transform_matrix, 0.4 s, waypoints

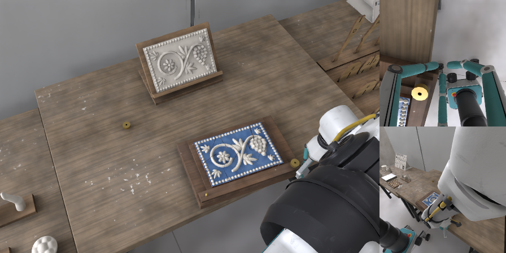R 127 -494 20, 0 0 -100, -79 62 0, 20, tips 0 -17 200, 14 8 199, -14 8 199. Base. Camera 51 97 997, 40 -37 -84, -68 -73 0
matrix: -0.618 -0.786 -0.001 0.127 -0.786 0.618 -0.001 -0.494 0.002 0.000 -1.000 0.020; gripper: 0.020; thumb: 0.000 -0.017 0.200; index: 0.014 0.008 0.199; middle: -0.014 0.008 0.199
base: 0.000 0.000 0.000

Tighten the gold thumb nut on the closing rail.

matrix: -0.611 -0.792 -0.002 0.138 -0.792 0.611 0.001 -0.491 0.001 0.002 -1.000 0.019; thumb: 0.000 -0.017 0.199; index: 0.015 0.008 0.199
